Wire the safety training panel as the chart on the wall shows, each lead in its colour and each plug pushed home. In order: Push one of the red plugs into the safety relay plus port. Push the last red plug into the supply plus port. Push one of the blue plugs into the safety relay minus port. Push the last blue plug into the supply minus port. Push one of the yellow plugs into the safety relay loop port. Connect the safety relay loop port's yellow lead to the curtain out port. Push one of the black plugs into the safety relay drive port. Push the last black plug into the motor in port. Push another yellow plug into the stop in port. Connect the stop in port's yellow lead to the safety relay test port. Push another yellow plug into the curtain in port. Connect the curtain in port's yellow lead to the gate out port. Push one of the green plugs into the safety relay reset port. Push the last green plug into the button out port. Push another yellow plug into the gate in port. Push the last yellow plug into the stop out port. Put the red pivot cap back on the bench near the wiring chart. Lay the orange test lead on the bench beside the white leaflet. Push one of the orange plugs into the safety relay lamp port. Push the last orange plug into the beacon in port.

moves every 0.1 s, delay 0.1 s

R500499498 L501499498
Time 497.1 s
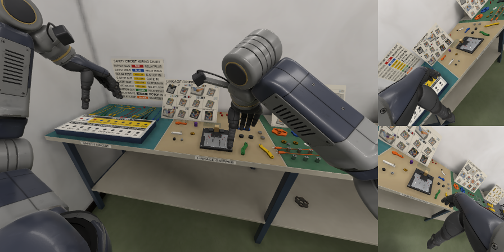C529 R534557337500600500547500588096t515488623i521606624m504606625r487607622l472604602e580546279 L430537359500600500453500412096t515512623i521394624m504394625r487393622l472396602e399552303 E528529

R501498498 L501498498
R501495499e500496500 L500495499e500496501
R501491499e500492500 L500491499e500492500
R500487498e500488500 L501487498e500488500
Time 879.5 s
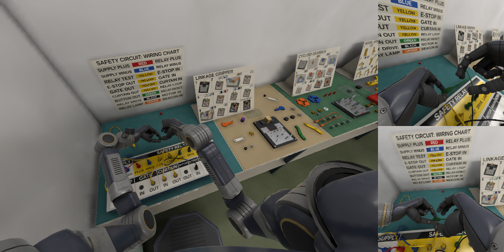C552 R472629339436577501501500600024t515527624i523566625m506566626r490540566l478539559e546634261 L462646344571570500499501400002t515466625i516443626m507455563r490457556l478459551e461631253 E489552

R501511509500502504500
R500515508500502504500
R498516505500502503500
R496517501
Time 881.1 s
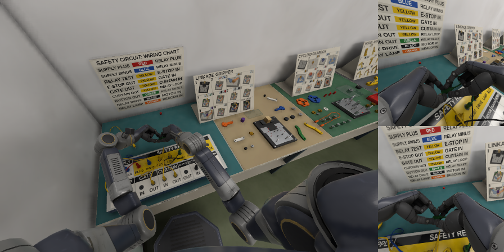C552 R468643343432573503504500600007t515534625i524555626m506558625r490540566l478539559e548635257 L462646344571570500499501400002t514466625i516444626m507455563r490457556l478459551e461631253 E489552

Rt501514495i498494497m500491497r500500497l501500497
Rt501515495l501500497
Rr500500497l501500497
Ri499494498m499492497r500500497l501500497 Lt502491498i501508497
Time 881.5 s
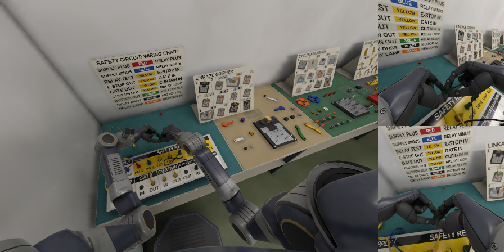C552 R468643343432573503504500600004t515536624i523555625m506556626r490540563l479539556e548635257 L462646344571570500499501400002t515467624i516444626m507455563r490457556l478459551e461631253 E489552

Rt501515495m499491496r500500497 Lt501496499i501504499
Ri499493497r500500497l500500498 Lt500501500i500499500
Rr500500497l500500498 Lt500502500i500498500
Rt501515495l500501498 Lt500503500i499497500
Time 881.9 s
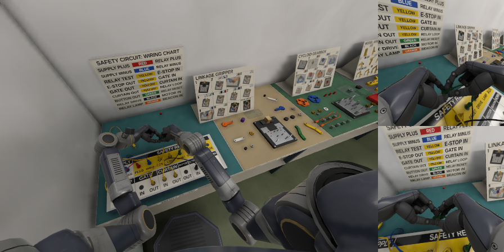C552 R468643343432573503504500600003t515536624i524554625m506556626r491539560l479539554e548635257 L462646344571570500499501400004t515468625i516443626m507455563r490457556l478459551e461631253 E489552

Rt501516495r500501498 Lt500504500i499496500
Rm500491496l500501499 Lt500506500i499492500m500502503r500500503l500500502
Ri498494498r499501499l500501499 Lt500502500m500501504r500501504l500501503
Rt501516494r499501499 Lm500501508r500502507l501502506
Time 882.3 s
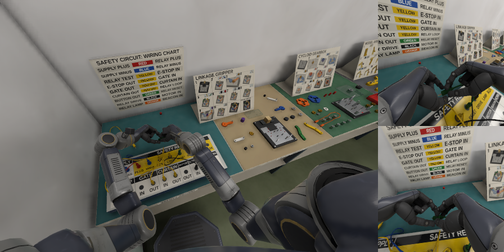C552 R468643343432573503504500600003t515537625i524553625m506556626r491540557l479540552e548635257 L462646344571570500499501400012t515473625i515437626m507456565r490458557l478459552e461631253 E489552

hold
Rt501517494i498493497m499489495r500502499l500501499 Lr500500504l500500503
Rt501518494 L498497499m500500502r500500502l500500502
Ri498492497 L495494499m500500502r500500502l500500502
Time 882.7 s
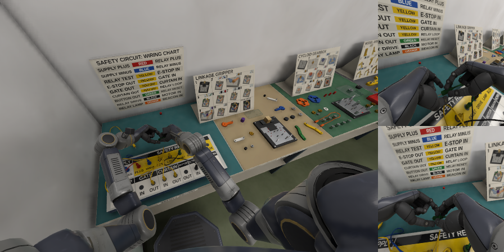C552 R468643343432573503504500600003t515537624i524554625m506556626r490542556l478541551e548635257 L462646344571570500499501400013t515473625i515434626m507457571r490459564l478460557e461631253 E489552

R504496496500501496500r500501499 L491490499m499500502
R510492492499502490500 L487487499m499500502r500500502
R514491485499502486500 L490490498498494501500
R517492479498502484500 L495496497497487502500l501501501
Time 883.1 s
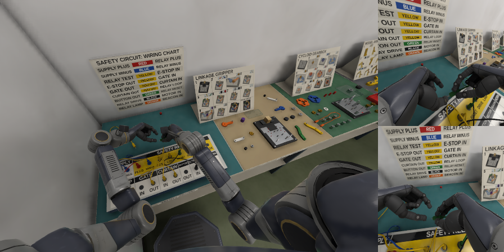C552 R472641340442581503506500600003t515537625i524554625m506556626r490543556l478542550e547635258 L457641344571570502503499400012t515473625i515434626m506457574r490459566l478460559e460630256 E489552

R520494474498502483500 L498498496497484502500
R521496471498502482500 L498498495496483501500
R521498470498502481500 L496499494496483501500
R521499469498502482500 L493500494496483502500
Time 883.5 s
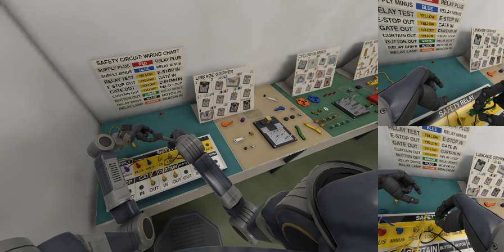C552 R481640330462593503510501600003t515537625i524554625m506556626r490543556l478542550e547635258 L456641343568572514525495403012t515473625i515434626m506457574r490459566l479461560e460632248 E489552

R520501470497502482500 L491499493496483502500
R519502472497502481500 L490499492497483502500
R516503475498502481500 L488499491497483502500
R514506478498503482500 L486498490496484502500
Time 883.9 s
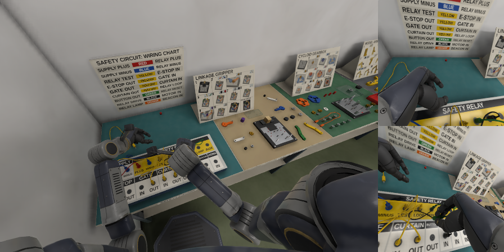C552 R491641316492600500514501599003t515537625i524554625m506556626r490543556l478542550e547635258 L450641341559576528553490416012t515473625i515434626m506457574r490459566l479461560e455634237 E489552

R511509483497503482500 L484498489496484502500
R508512487497502482500 L483499489496483502500
R505518491498501486500 L482499489496483502500
R503524494499501492500 L481499488496483502500
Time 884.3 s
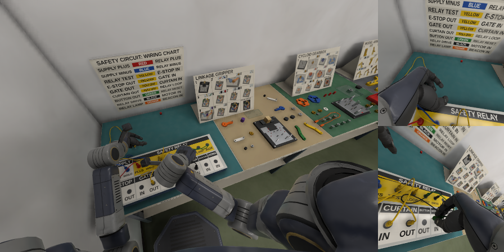C552 R496646310517599497518500598003t515537625i524554625m506556626r490543556l478542550e546635260 L442640336548579537573487433012t515473625i515434626m506457574r490459566l479461560e452635232 E489552

R502524496499500496500 L481498487496483502500
R501519498 L480498486497483502500
R501511499 L480499486496484502500
L479500487496484501500
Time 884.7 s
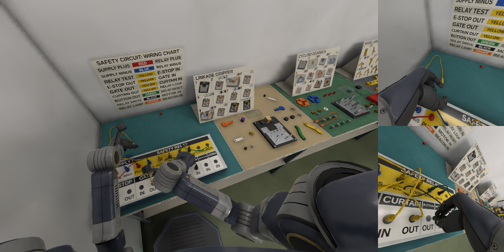C552 R496655310521598496518500598003t515537625i524554625m506556626r490543556l478542550e547635258 L433640332537582543587487452012t515473625i515434626m506457574r490459566l479461560e449635230 E489552

L479500487496483501500
L479500487496483502500
L480500488496483502500
L481501488496483502500
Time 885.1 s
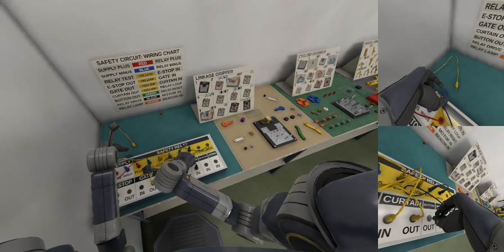C552 R497655310521598496518500598003t515537625i524554625m506556626r490543556l478542550e548635257 L423640326523586546596486477012t515473625i515434626m506457574r490459566l479461560e450635230 E489552

L482501488496483502500e512499509
L483502489496484502500e515498511
L485503490496484502500e514498513
L485504491496483502500e514498514
